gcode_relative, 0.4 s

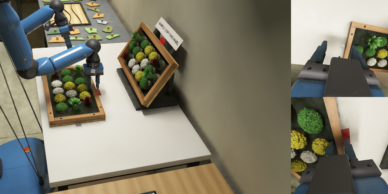R 460 -115 45, 0 0 -100, 100 0 0, 32. L 379 176 145, 23 -3 -97, 0 -100 3, 72. Base. Camera 172 -1651 1027, 29 78 -55, 95 -30 8

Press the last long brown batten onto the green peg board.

T1 G91 G1 X-13.1 Y-31.1 Z76.1 A0.5 B-8.6 C0.0 S71.5
